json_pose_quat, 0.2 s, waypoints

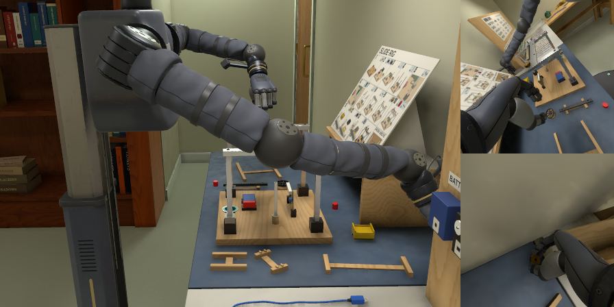R 731 -290 850, 13 5 -99, 53 -85 2, 17, tips 15 29 124, 24 61 125, 7 63 125, -10 41 57, -21 39 52. L 359 262 1042, 2 -14 -99, -14 98 -14, 33, tips 15 -23 124, 23 -70 125, 6 -71 125, -10 -40 66, -22 -39 59. Base. Camera 251 -1112 1362, 1 95 -30, 100 -2 -2
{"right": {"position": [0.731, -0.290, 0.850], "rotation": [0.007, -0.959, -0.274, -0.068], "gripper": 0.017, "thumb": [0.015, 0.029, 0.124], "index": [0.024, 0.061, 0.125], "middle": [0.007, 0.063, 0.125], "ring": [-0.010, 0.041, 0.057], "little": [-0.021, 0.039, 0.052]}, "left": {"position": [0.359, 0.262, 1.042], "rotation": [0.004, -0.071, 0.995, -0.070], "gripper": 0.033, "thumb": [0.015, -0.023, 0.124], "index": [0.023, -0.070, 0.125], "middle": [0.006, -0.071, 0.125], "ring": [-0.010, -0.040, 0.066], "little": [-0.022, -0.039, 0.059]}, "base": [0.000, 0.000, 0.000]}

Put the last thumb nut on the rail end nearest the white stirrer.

{"right": {"position": [0.725, -0.287, 0.863], "gripper": 0.003, "thumb": [0.016, 0.040, 0.122], "index": [0.023, 0.055, 0.124], "middle": [0.006, 0.058, 0.123], "ring": [-0.011, 0.041, 0.056], "little": [-0.021, 0.040, 0.052]}, "left": {"position": [0.358, 0.261, 1.042], "little": [-0.021, -0.039, 0.059]}}
